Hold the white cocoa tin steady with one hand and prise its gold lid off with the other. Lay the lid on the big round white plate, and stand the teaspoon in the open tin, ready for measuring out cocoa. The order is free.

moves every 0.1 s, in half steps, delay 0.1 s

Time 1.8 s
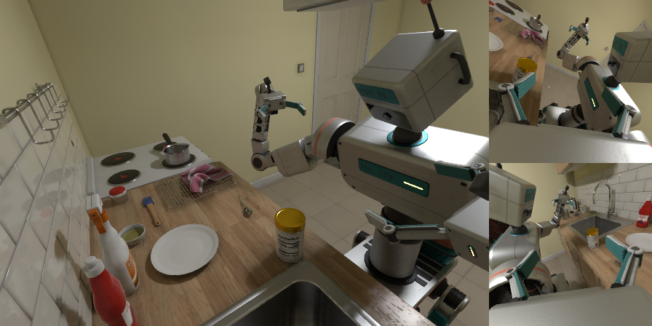C526 R534564470520519404402503480144e513635527 L567566341480524595587460528144e629618273

hold
R501496502 L501494502
R504486502498500501500e515490516 L504484502498500501500e510480500
R505474503e526478525 L505470503e518460503
R508460504e535464530 L508456504498500504500e526440507
R508448504500500503500e537452529 L507446505e527432511
R504440502e535442530 L503438500e526422512
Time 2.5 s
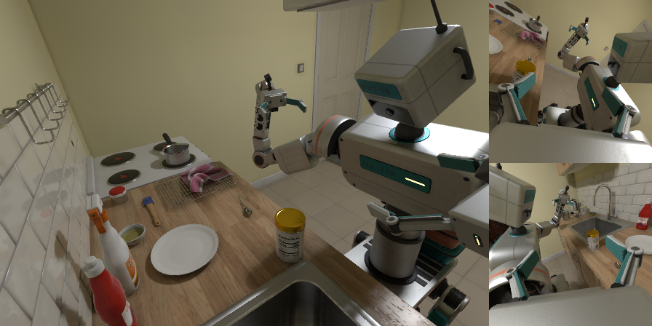C526 R535558470520518404402502480144e518630531 L568560342480525595588461528144e632609274

R501434502e534434532 L501434502e521418513
R500438503e532440526 L500438500e521424513
R497442500e529442523 L498442501e519426513
R496446498e525446518 L496448498e517432512
R497450497e523448515 L496452498e515436511
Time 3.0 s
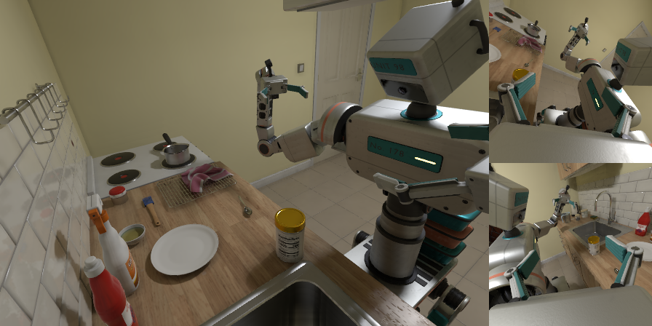C526 R535545471520518404402501480144e525616537 L568546342480525595588462528144e636593277

R499450498e521448513 L499452498e515438511
R499448498e521446513 L499450498e513438510
R497450500e521448513 L499452498e513438510
R496450498e519448513 L496452498500500497500e512438508
R496450498500502497500e517446514 L496452498e509440508
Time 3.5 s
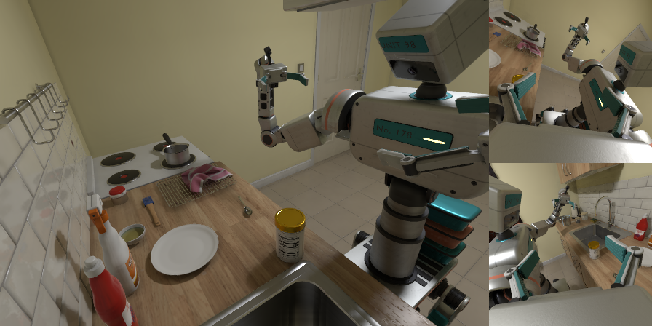C526 R535534470520518404402501480144e529605540 L568535342480525595588461528144e639579279

R496452498e516448513 L496454498e508444506
R496452498e515448511 L496454498e507446505
R497450500e513446513 L496452498e508444504
R497452497e513446513 L496454498e507446502
R499452498502500499500e513448513 L499454498e507448502
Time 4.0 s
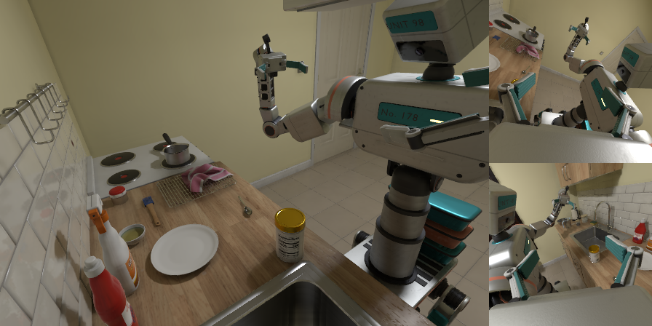C526 R534523470520518404402502481144e532593543 L567525341481525595587460528144e640567280

R499452498e512446511 L499452498502500499500e506448501
R497448500e510444512 L499450498e506446501
R497452500e512448511 L499452498e504448499
R499460498e513458510 L499460498e506454498
R500474500e513470510 L500472500e506466498
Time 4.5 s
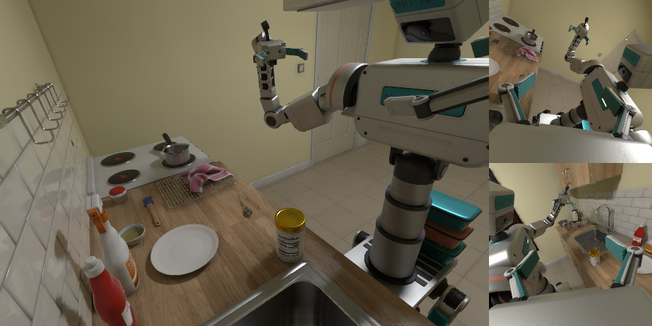C526 R534513470520519404402503480144e535582545 L567515341481524595587460528144e641556280

R500486500e509484508
Re505494506
hold
hold
hold
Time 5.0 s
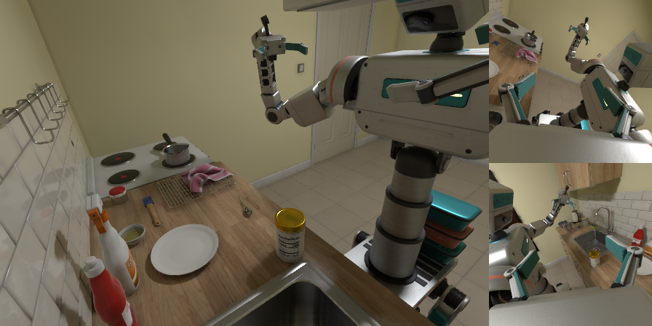C526 R534510470520519404402503480144e536580546 L567512341481524595587460528144e642553280

R500510487 L497514503500498500500
R498524473 L494534505
R496544451503502500500 L491558508497496500500
R496556439507504499500 L489576509494494502500
R492570424514510501500 L487594513491488505500
R488578416521514501500 L486608514488482507500
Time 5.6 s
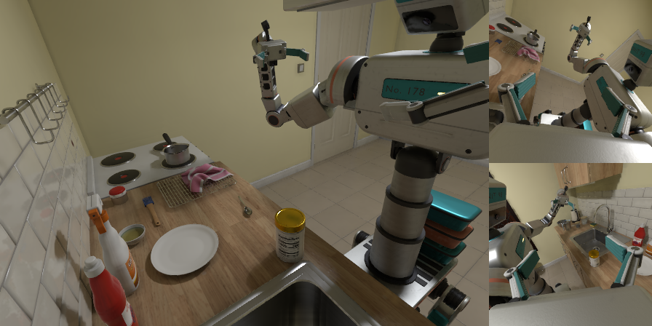C526 R533518461518521404402504482144e537585544 L565522342478526594587461531144e646560279

R475582409524516501500 L484618515485476507500
R464580408527518501500 L483622514484474508500
R452578407527518501500 L481622515482474510500
R448574405527520501500e475436510 L481622515482474510500
R451572403527520501500e465430505 L484622515482474510500
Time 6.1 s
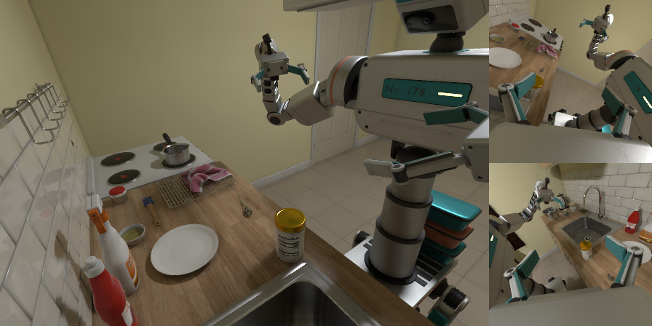C526 R527535441508539408400505494144e536578547 L561548346460534585582471550144e660571279

R459570402524518501500e455434483 L483620514482474507500
R467572403524518501500e445450462 L483620514482474507500
R474574402523518502500e438474434 L483620514482474510500
R483578400523518502500 L481622515482472510500
R492582398523518502500 L480622516482472510500
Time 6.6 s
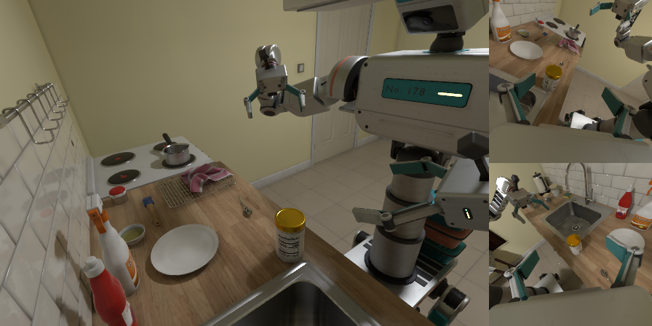C526 R519551420496555417400504507144e524568538 L557574349443541571572483568144e672579281

R498586400523516502500 L475622520482472510500
R505590405523516502500 L469618523482474510500
R513592412521516501500 L462612529485476507500
R521596421518514500500 L454604532487480506500
R526592437514510501500 L450590536
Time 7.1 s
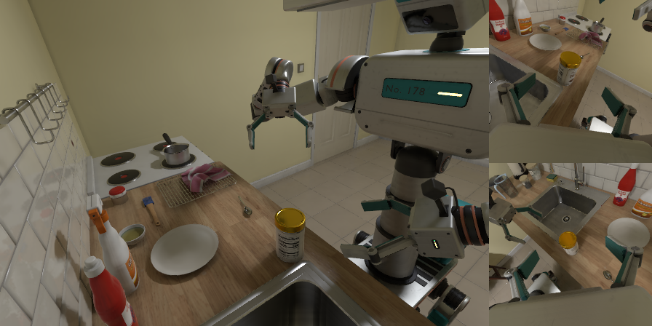C526 R520570400487568428402502519144e514571515 L551600354428545553558497581144e673590287

R529586453 L448576537494492502500
R525572464 L451556532
R517556470500502500500 L460540527
R509534480 L474522516
L486510509
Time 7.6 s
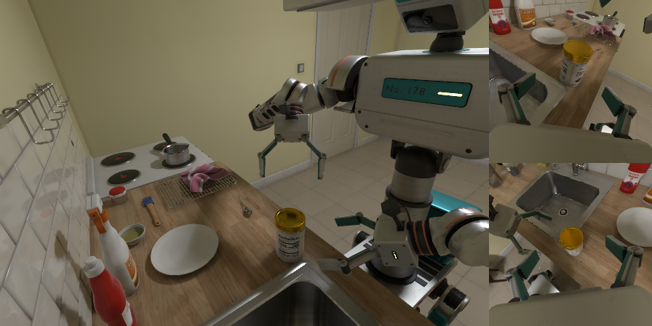C526 R525586390485571432402500522144e514577507 L541614361425545548554500584144e665599294

hold
hold
hold
R498510491 L489508509
R494520484500500500468 L477516519502500499468
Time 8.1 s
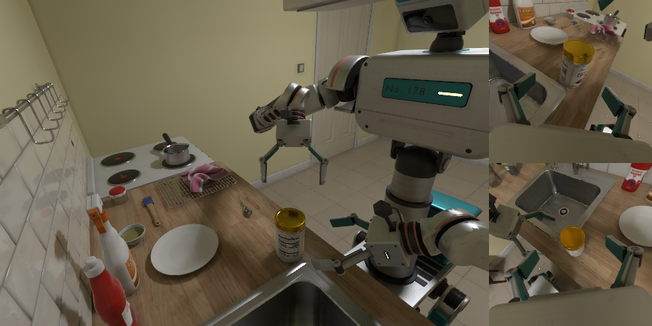C526 R526587389484571432403500523144e514578507 L540614361425545548554501584144e664600294

R493534472 L460524533
R489542465 L449530542
R488548460 L441536548
R486550457 L437540549
R488546460 L440536547500500500500
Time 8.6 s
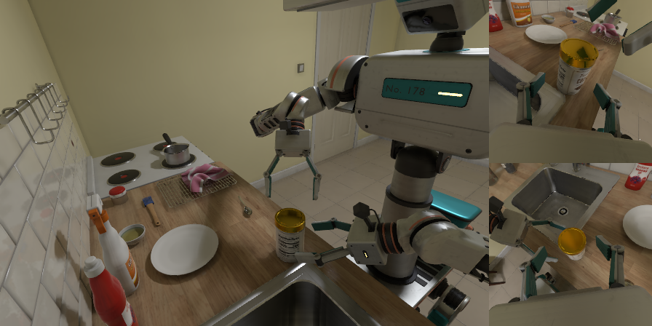C526 R524595383485571432403500522112e515583502 L530620369425546549554499584112e652606302

R491540464 L446532539
R494530474 L460524527
R495520481 L471518518500500500460
R498512488 L483510511500500500460
L492506506500500500460
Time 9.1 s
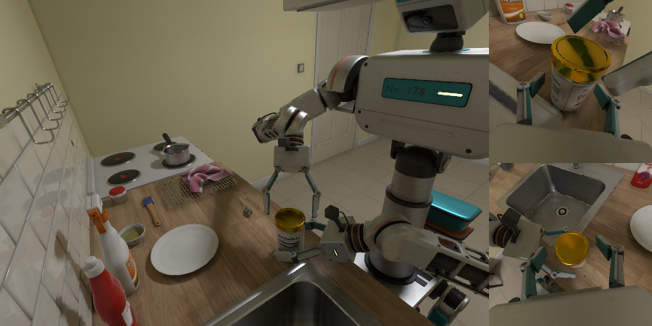C526 R522603376484571432403500522112e517586498 L521626376426546549555499584107e644609308

L497502503500500500460
L500502500500500500460
R500500500501500502460 L500502500500500500490
R499500498501500502460 L500502500500500500490
R499500498500500500460 L500502500500500500490
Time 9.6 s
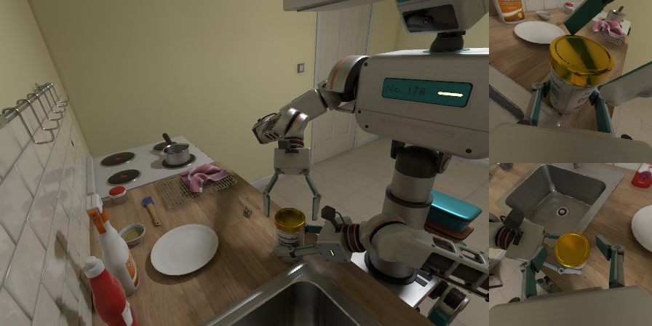C526 R522603376484571432403500522112e517586497 L520626377426545549555499584076e644609309

R500500500500500500460
R500500500500500500460e503508500
R500500500500500500490
R500500500500500500490
R500500500500500500490
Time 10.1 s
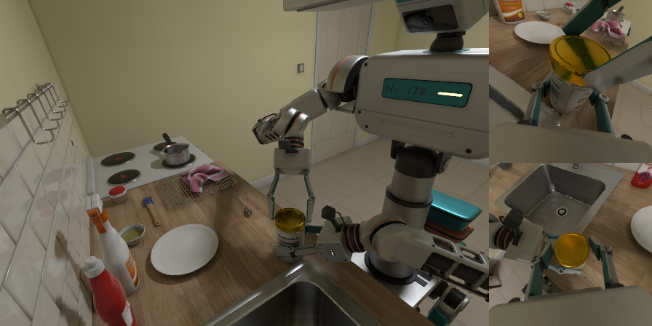C526 R522603376484571432403499523084e517587497 L520626377426545549555499584076e644609308

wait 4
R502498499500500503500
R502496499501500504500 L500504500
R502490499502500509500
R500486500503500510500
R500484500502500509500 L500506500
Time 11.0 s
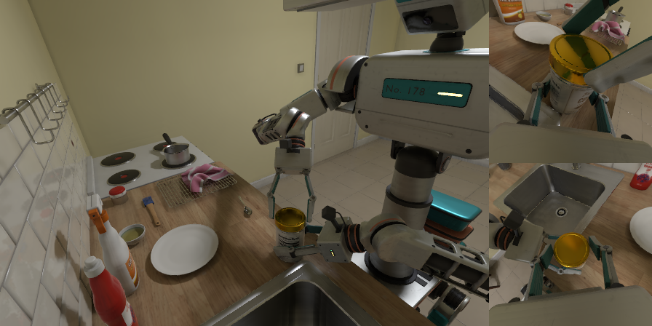C526 R522602376482571432403496523084e516586496 L520626377426545549555499584076e644609308

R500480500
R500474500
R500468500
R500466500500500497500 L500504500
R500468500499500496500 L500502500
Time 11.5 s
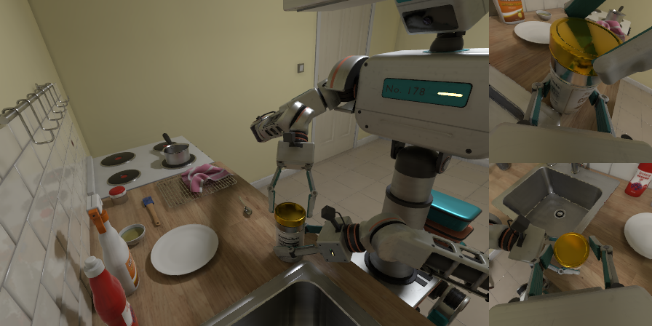C526 R522597376479571433403493523085e514582494 L520626377426546549555499584076e644609308

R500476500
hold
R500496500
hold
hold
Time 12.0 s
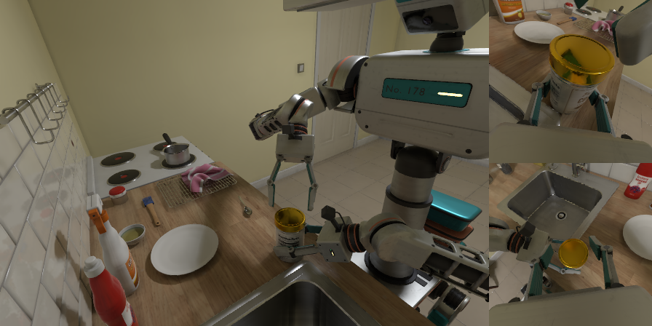C526 R522593376481571432403495523085e514581494 L520626377426546549555499584076e644609308

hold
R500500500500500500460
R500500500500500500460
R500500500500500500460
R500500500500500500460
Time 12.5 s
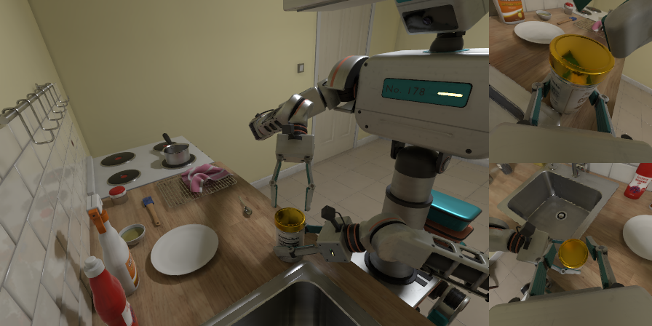C526 R522593376481571432403495523051e514581494 L520626377426546549555499584076e644609308

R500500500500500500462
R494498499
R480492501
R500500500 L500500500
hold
